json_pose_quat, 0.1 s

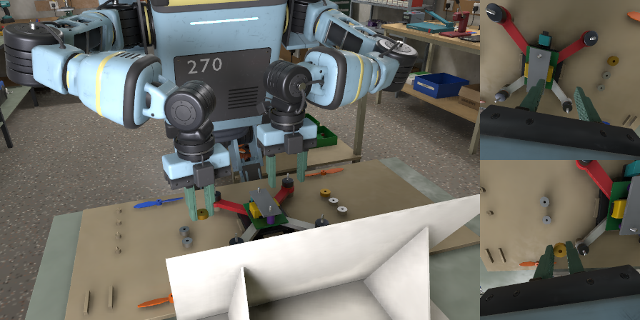R 516 -149 111, 0 0 -100, -18 98 0, 22. L 461 43 116, 0 1 -100, -1 100 1, 54. Base. Camera 1126 -220 525, -87 21 -45, 26 96 -4
{"right": {"position": [0.516, -0.149, 0.111], "rotation": [0.000, 0.090, -0.996, 0.002], "gripper": 0.022}, "left": {"position": [0.461, 0.043, 0.116], "rotation": [0.001, 0.006, -1.000, -0.003], "gripper": 0.054}, "base": [0.000, 0.000, 0.000]}

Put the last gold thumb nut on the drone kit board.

{"right": {"position": [0.521, -0.178, 0.081], "rotation": [0.000, 0.016, -1.000, 0.002], "gripper": 0.013}, "left": {"position": [0.462, 0.004, 0.115], "rotation": [0.000, 0.005, -1.000, -0.001]}}
